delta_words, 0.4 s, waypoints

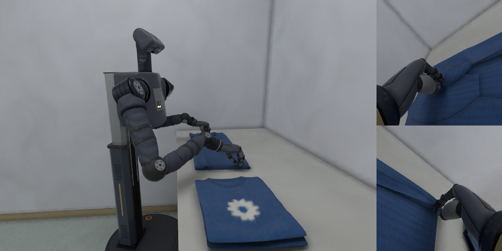R 250 418 929, 42 91 1, 91 -42 3, 0, tips 18 39 125, 22 52 126, 8 49 126, -13 47 121, -27 49 110. L 139 406 1408, 37 92 14, -86 39 -33, 0, tips 15 -41 124, 22 -54 126, 5 -50 125, -12 -47 121, -27 -49 110. Base. Camera 447, 0 23 97, 100 2 0

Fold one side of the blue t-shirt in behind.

R left 1 down 3 tipright 1t503538479i497476488m497489493r500500500l500500500 L left 2 down 8 near 1 ccw 1 tipright 1t505463479i497525488m500511494r500500500l500500500 B500500500
